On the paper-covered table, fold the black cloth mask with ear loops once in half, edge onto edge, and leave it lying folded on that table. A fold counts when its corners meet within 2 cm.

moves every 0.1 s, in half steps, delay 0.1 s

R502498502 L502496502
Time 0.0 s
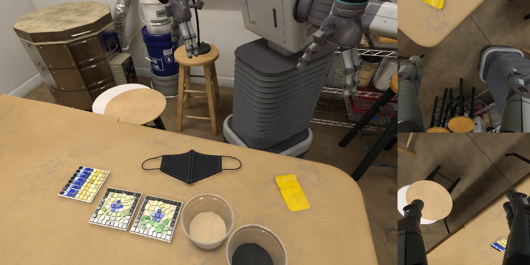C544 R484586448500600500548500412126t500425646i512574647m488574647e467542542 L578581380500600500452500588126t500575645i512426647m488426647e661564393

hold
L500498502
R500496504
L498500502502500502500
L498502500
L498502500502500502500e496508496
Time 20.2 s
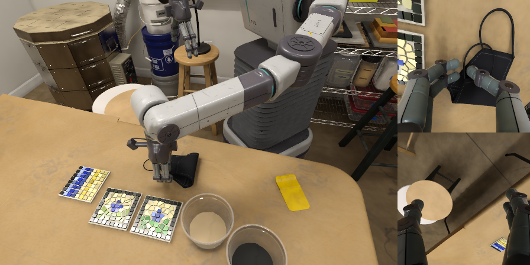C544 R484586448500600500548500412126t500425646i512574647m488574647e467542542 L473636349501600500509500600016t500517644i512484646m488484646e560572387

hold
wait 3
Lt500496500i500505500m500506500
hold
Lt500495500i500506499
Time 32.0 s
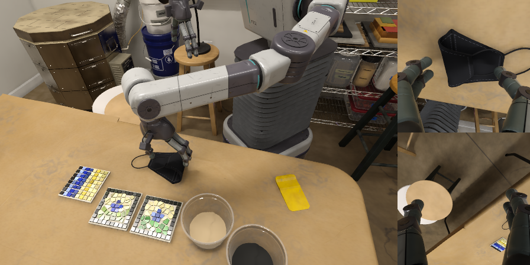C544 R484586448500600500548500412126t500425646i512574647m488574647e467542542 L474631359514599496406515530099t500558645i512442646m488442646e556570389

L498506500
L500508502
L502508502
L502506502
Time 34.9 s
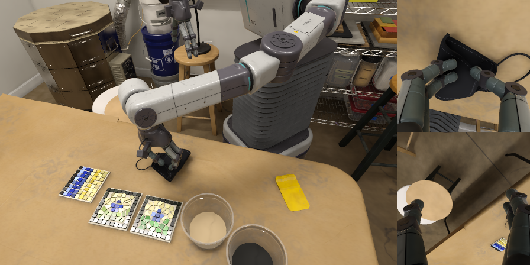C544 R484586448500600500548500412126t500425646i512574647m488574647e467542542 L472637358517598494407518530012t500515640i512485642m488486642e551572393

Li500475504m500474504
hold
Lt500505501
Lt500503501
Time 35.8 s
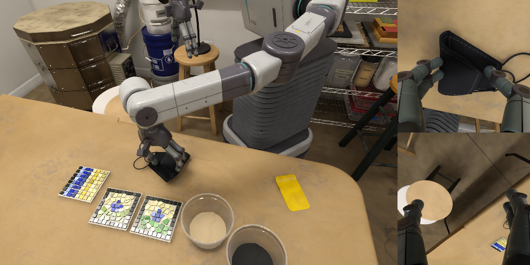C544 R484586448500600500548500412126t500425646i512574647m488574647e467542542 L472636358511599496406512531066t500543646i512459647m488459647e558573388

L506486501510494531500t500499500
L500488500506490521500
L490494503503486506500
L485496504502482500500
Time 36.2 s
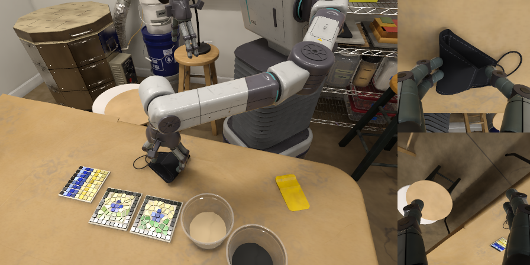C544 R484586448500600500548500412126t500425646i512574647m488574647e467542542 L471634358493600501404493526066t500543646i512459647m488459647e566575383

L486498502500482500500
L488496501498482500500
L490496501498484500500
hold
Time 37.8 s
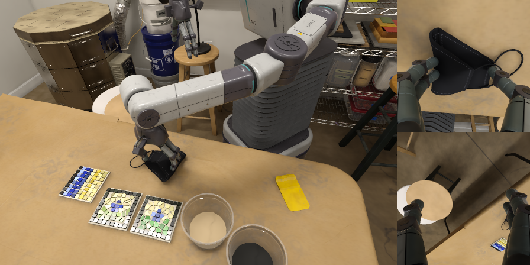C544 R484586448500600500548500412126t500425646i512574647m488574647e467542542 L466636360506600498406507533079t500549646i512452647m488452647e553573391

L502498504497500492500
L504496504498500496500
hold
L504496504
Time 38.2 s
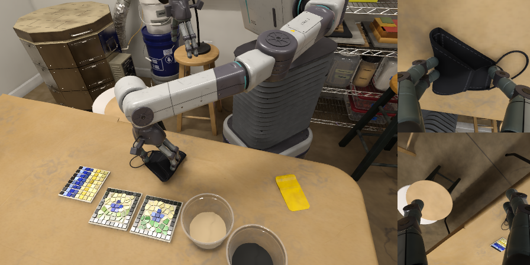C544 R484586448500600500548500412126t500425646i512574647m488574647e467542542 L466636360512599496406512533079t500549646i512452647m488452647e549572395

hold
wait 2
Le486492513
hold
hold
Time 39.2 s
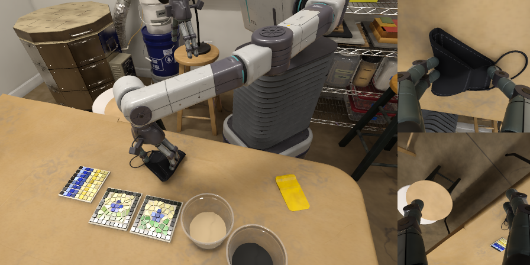C544 R484586448500600500548500412126t500425646i512574647m488574647e467542542 L465637361513599496406513533072t500545646i512456647m488456647e546569398

L499498506498502498500t500496500i500505500m500505500
L499498506498504498500t500496500
L497498506498504496500t500499500i500501500m500501500
L499498506t500487498i500510498m500511498
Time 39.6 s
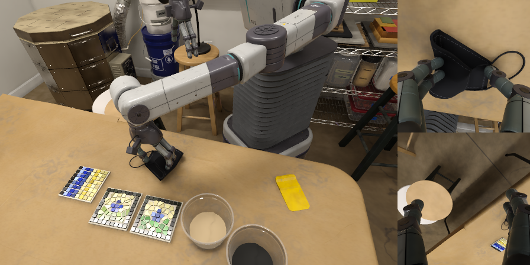C544 R484586448500600500548500412126t500425646i512574647m488574647e467542542 L464637361513599495407514534063t500541645i512461647m488461647e544569400

L499500508498502498500t500476495i500519496m500520496
L501498506498504498500t500476494i500520496m500520496
L501494508498504498500t500485497i500513498m500513498
L505494511496504498500t500496500i500506500m500506500
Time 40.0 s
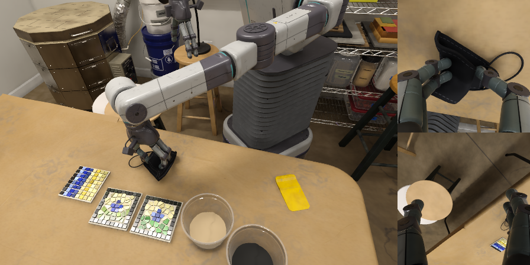C544 R484586448500600500548500412126t500425646i512574647m488574647e467542542 L462637361516599494408517536022t500519641i512479643m488479644e536570410

Lt500502503i500502502m500502502e485498522
Lt500503503
Lt500503503i500500502m500499502
Lm500500501
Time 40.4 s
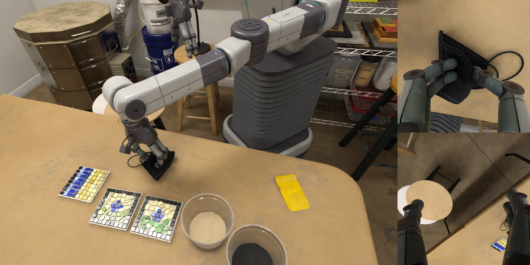C544 R484586448500600500548500412126t500425646i512574647m488574647e467542542 L462637361516598493409518537020t500519643i512482645m488482645e535569412

L509496509500500500500
hold
hold
Lt500501500
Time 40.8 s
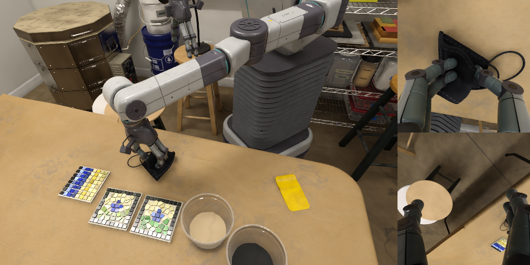C544 R484586448500600500548500412126t500425646i512574647m488574647e467542542 L461637361516598493409518537021t500520645i512482646m488482646e534569413

L511496505
L516496504500498500500t500507501i500493501m500493501e502504496
L518496502502496500500t500517501i500482501m500482501e508506485
L520496500502496502500t500522501i500477501m500476501e522508464
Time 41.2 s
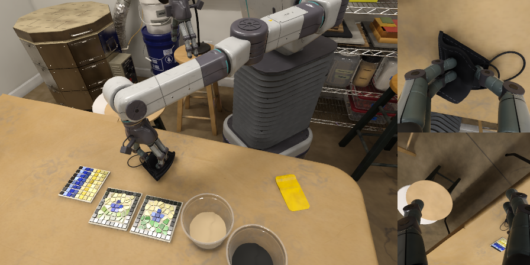C544 R484586448500600500548500412126t500425646i512574647m488574647e467542542 L462637361517598494408518536032t500526645i512476647m488476647e535569411

L518498504504498504500t500520500i500481500m500481500e536512452
L513498506505498511500t500518500
L507498507506500515500t500513499
L501496506505500513500t500510500
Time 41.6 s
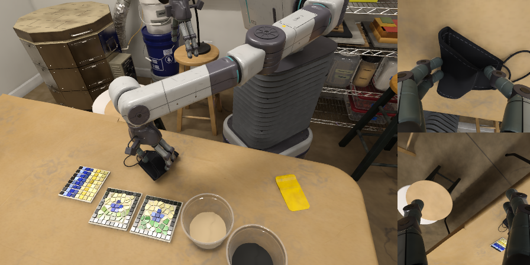C544 R484586448500600500548500412126t500425646i512574647m488574647e467542542 L464637361510599497407511535071t500546645i512458647m488458647e546571398

L499492508503500510500t500504500
L497492508503498508500t500497501
L499492506503498508500t500494500
L499494506505498511500t500494500
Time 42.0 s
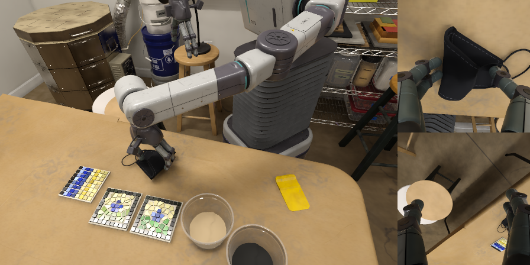C544 R484586448500600500548500412126t500425646i512574647m488574647e467542542 L462636361504600499406504535073t500548646i512457647m488457647e549572395

L500492504505500513500
L500492504506500517500
L500488504506500519500
L502488502506498519500
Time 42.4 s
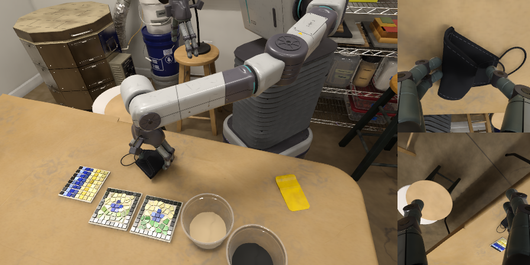C544 R484586448500600500548500412126t500425646i512574647m488574647e467542542 L462635361493600503406492534070t500544645i512457647m488457647e556573389

L502490504506500515500
L502492504505500509500
hold
hold
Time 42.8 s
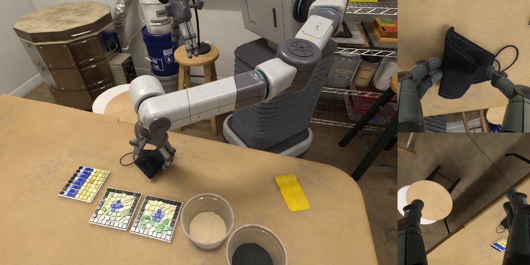C544 R484586448500600500548500412126t500425646i512574647m488574647e467542542 L461634362486599506407485534070t500544645i512457647m488457647e560575387

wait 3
L504496502
hold
L504496502
hold
hold
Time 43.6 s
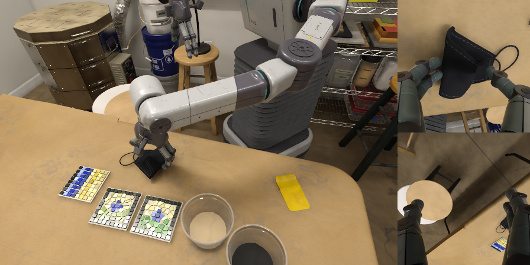C544 R484586448500600500548500412126t500425646i512574647m488574647e467542542 L461634362486599506407485534070t500544645i512457647m488457647e560575387

L502496504498500500500i500499500m500499500
L499498508495500495500t500506500i500494500m500494500
L495498511489498489500t500507500i500492500m500492500
L492500513486498484500
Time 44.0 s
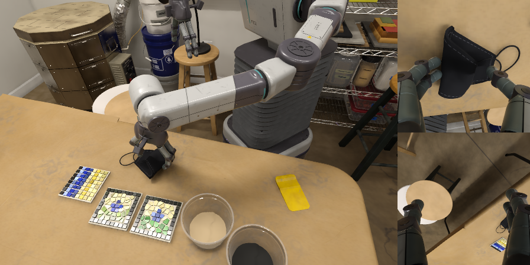C544 R484586448500600500548500412126t500425646i512574647m488574647e467542542 L461635362488599504407487534074t500547645i512455647m488455647e560574387

L494502513484498484500
L498504514485500486500
L499502512487500488500
L499502508487500488500
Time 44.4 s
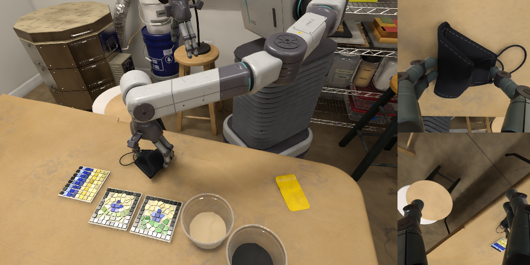C544 R484586448500600500548500412126t500425646i512574647m488574647e467542542 L460636364500600492406502534084t500551645i512450647m488450647e552572392

L501500508489500491500
L501500506493500493500
L502498504496500496500
L504498502498500496500
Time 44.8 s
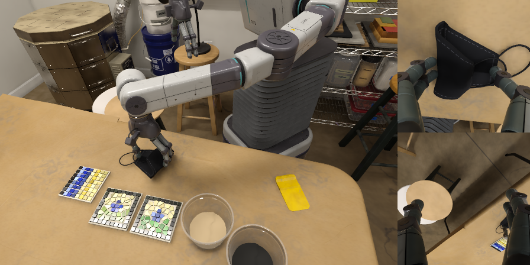C544 R484586448500600500548500412126t500425646i512574647m488574647e467542542 L460637364505599487406509533084t500551645i512450647m488450647e549571395

hold
hold
hold
L497498506498500498500t500492500i500505500m500505500
L493498507498502496500i500511500m500511500
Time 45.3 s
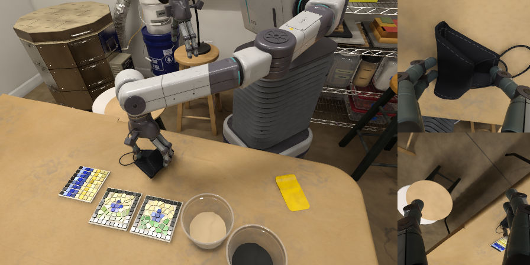C544 R484586448500600500548500412126t500425646i512574647m488574647e467542542 L460637364506599487406510533084t500551645i512450647m488450647e547571396

L493498507500502496500i500512500m500512500
L495500505504502498500t500493500i500505500m500505500
L498502504508502501500t500494500i500504500m500504500
L500502502509502505500t500491500i500509499m500509499
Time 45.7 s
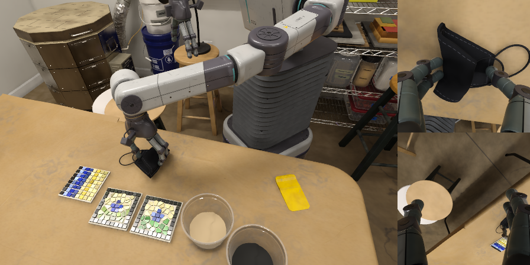C544 R484586448500600500548500412126t500425646i512574647m488574647e467542542 L458637365508599488407511534067t500544645i512460647m488460647e544571400

L502504502511502507500t500477496i500523496m500523496
L504502502513502510500t500473494i500526495m500526495
L506498503514500518500t500480495i500519496m500519496
L508488501517500528500t500493499i500510499m500510499
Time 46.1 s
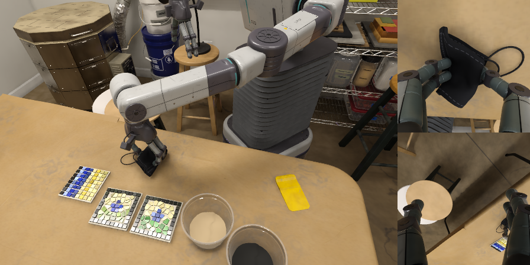C544 R484586448500600500548500412126t500425646i512574647m488574647e467542542 L457638365503600496407504536029t500524643i512477644m488477644e545572399

L510484497516500534500t500501502i500503501m500504501
L510484499516500536500t500504503i500500502m500500502
L510486501514500534500t500504503i500499503m500499503
L508486501513502530500t500504502
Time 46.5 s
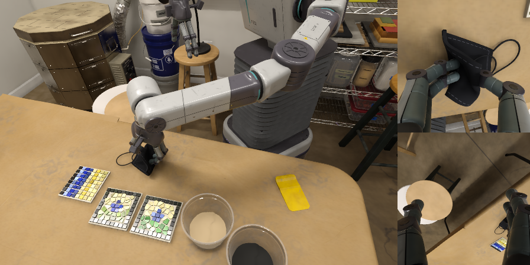C544 R484586448500600500548500412126t500425646i512574647m488574647e467542542 L458636365481598507409480536014t500518642i512486644m488486644e560576387

L506488503508502519500
L504492502503500508500
Lt500501501
Lt500501501
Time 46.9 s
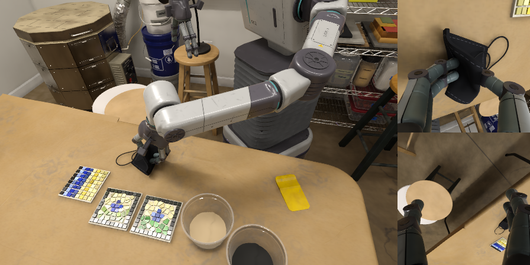C544 R484586448500600500548500412126t500425646i512574647m488574647e467542542 L458635365467594512413465535019t500522644i512485646m488485646e569580383

L502498502i500499501
L500498504t500501500m500499500
L493498505500498498500t500506501i500492501m500492501
L487496509500496498500t500516501i500480501m500480502
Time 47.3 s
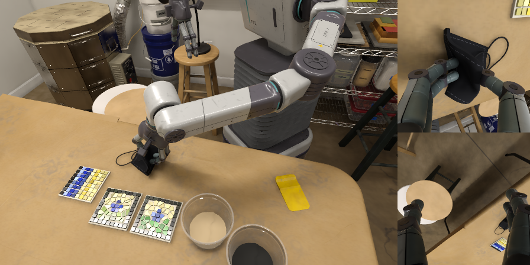C544 R484586448500600500548500412126t500425646i512574647m488574647e467542542 L458635365467594513413465534021t500523645i512484647m488484646e569580383

L487498509t500522501i500473500m500473501
L491500507500498502500t500518500i500476500m500477500
L496500504i500483499
L500504502500498502500i500487499m500489499
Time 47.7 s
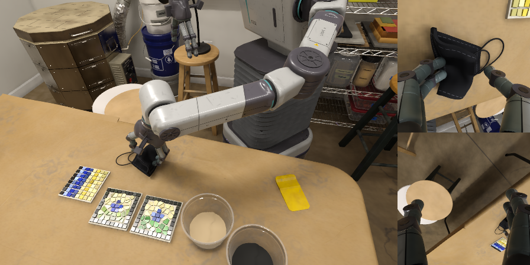C544 R484586448500600500548500412126t500425646i512574647m488574647e467542542 L455635366467594512412465532064t500543646i512462647m488462647e566580384

L500504502i500489499m500490499
L498504504502500502500i500490499m500490499
L498504504i500490500
L498504504m500492500
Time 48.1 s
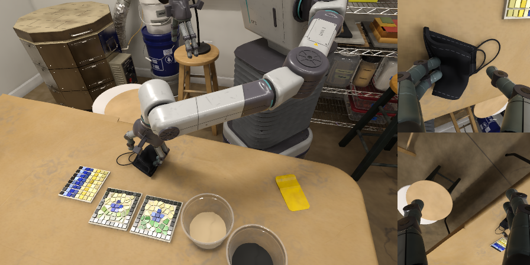C544 R484586448500600500548500412126t500425646i512574647m488574647e467542542 L454634366466593513412464532073t500546646i512455646m488456646e565580385

L498504504500498500500
L498502504
L498502504
L498502504i500496501m500497501
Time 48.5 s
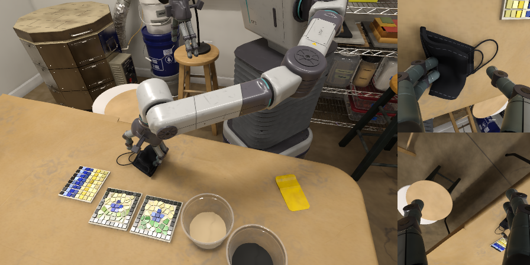C544 R484586448500600500548500412126t500425646i512574647m488574647e467542542 L453634366466593512412464531076t500546646i512452646m488452646e564579385

L498502504i500498501
L496502504i500499501m500500501
L498502504500500502500i500501501m500501501
L498502504i500502500m500503500
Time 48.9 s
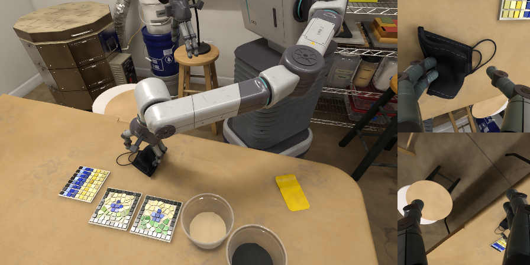C544 R484586448500600500548500412126t500425646i512574647m488574647e467542542 L452634367466593512412464531078t500546646i512450647m488450647e563579386

Li500503500m500503500
Li500504500m500504500
hold
Li500503500m500503500
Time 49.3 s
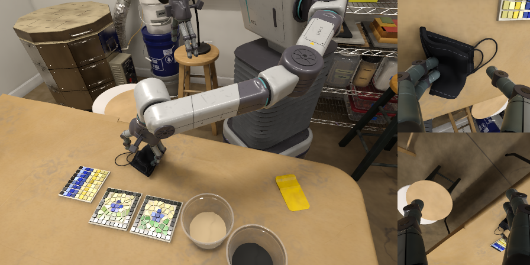C544 R484586448500600500548500412126t500425646i512574647m488574647e467542542 L452634367466593512412464531074t500546646i512454647m488454647e563579386

hold
L504500504500498502500i500503500m500503500
L508502501500492502500t500497500i500505500m500505500
L510504499502488502500i500505500m500505500
L508502499t500496499i500504500
